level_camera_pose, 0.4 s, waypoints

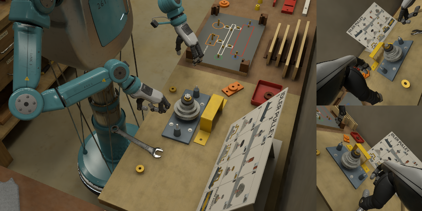R -56 914 789, 0 100 1, 98 1 -19, 22, tips 17 21 106, 17 73 108, 7 43 74. L 78 886 1045, -1 100 0, -72 0 69, 72, tips 15 -3 124, 24 -90 125, 6 -90 125. Base. Camera 1899, -3 74 67, 100 4 0
R486728447500600501598501481022t500500500i500500500m500500500 L519721511499600500428500569072t500500500i500500500m500500500 B500500500

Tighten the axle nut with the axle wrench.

R481731443500600500597500477022i500501500 L520721511499600500428500569072i500499500
